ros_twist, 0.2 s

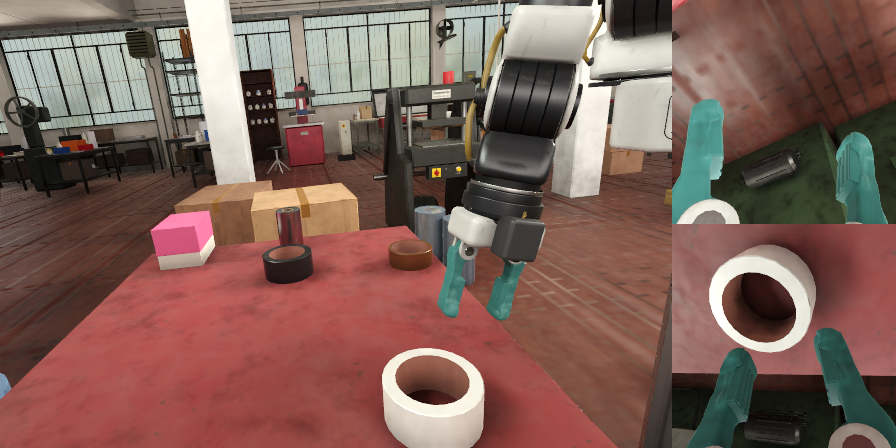R 370 -283 130, 17 -15 -97, -73 64 -23, 38. L 509 -14 367, 0 0 -100, 0 100 0, 72. Camera 708 -163 325, -72 -63 -29, -64 77 -9

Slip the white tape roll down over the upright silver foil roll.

right_twist: {linear: {x: 0.001, y: 0.001, z: -0.014}, angular: {x: 0.00, y: 0.00, z: 0.00}}
right_gripper: {position: 0.038}
left_twist: {linear: {x: 0.000, y: -0.003, z: -0.014}, angular: {x: 0.00, y: 0.00, z: 0.00}}
left_gripper: {position: 0.072}
